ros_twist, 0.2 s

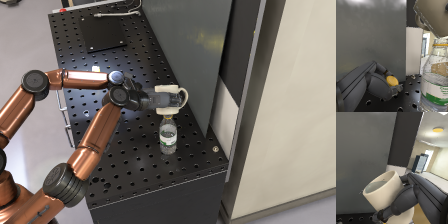R 682 146 275, 52 45 -72, 82 -50 28, 73, tips 12 -11 102, 17 77 107, 3 73 106, -11 75 103. L 690 247 111, 28 -78 -55, -95 -14 -29, 8, tips 14 -22 103, 14 -47 104, 5 -39 51, -8 -37 46. Camera 398 -735 1260, 20 63 -75, 95 -31 0

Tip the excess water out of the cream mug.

right_twist: {linear: {x: 0.000, y: 0.000, z: 0.000}, angular: {x: 0.00, y: 0.00, z: 0.00}}
right_gripper: {position: 0.059}
right_thumb: {thumb_x: 0.000, thumb_y: 0.000, thumb_z: 0.000}
right_index: {index_x: 0.000, index_y: 0.000, index_z: 0.000}
right_middle: {middle_x: 0.000, middle_y: 0.000, middle_z: 0.000}
right_ring: {ring_x: 0.000, ring_y: 0.000, ring_z: 0.000}
left_twist: {linear: {x: 0.000, y: 0.000, z: 0.000}, angular: {x: 0.00, y: 0.00, z: 0.00}}
left_gripper: {position: 0.000}
left_thumb: {thumb_x: 0.000, thumb_y: 0.000, thumb_z: 0.000}
left_index: {index_x: 0.000, index_y: 0.000, index_z: 0.000}
left_middle: {middle_x: 0.000, middle_y: 0.000, middle_z: 0.000}
left_ring: {ring_x: 0.000, ring_y: 0.000, ring_z: 0.000}
